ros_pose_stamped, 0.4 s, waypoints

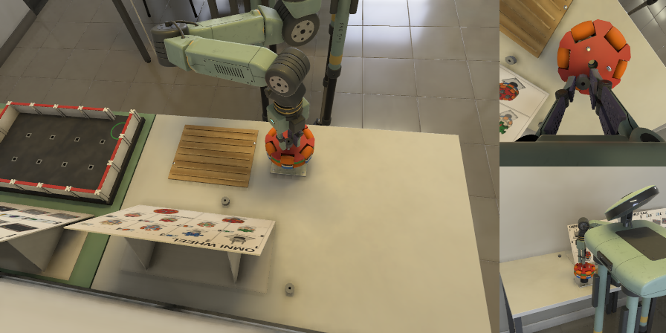R 578 18 150, 0 0 -100, -65 76 0, 22. Base. Camera 1018 71 838, -45 -18 -88, -17 98 -12
pose: {position: {x: 0.5781, y: 0.0181, z: 0.1496}, orientation: {x: 0.347, y: -0.938, z: 0.000, w: 0.001}}
gripper: {position: 0.0224}
base: {forward: 0.0000, left: 0.0000, turn_left: 0.000}

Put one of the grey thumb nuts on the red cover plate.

pose: {position: {x: 0.5792, y: 0.0180, z: 0.1403}, orientation: {x: 0.347, y: -0.938, z: -0.001, w: 0.001}}
gripper: {position: 0.0004}
base: {forward: -0.0002, left: -0.0001, turn_left: 0.000}
